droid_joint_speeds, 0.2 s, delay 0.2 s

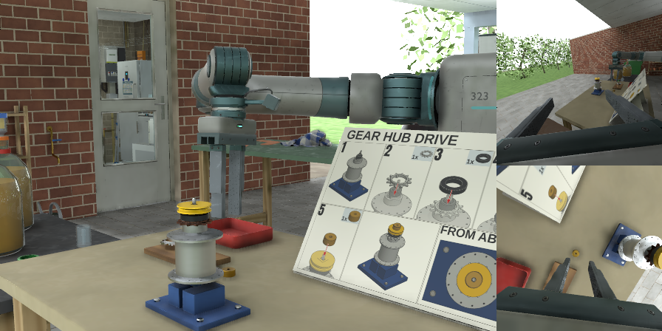R joints 96 68 -86 112 -88 93 -48, 551 -408 124, 9 2 -100, 100 3 9, 45. L joints 44 42 7 87 -67 87 -42, 652 355 302, 35 -93 -10, -93 -35 4, 128. Torso joints 601. Base. Camera 1398 176 333, -84 -53 -12, -53 85 -1

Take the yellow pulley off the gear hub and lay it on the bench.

[0.15, -0.07, 0.13, -0.12, 0.09, 0.11, 0.68, 0.57, 0.00, 0.00, 0.00, 0.00, 0.00, 0.00, 0.00, 0.00, 0.000, 0.000, 0.000, 0.00]
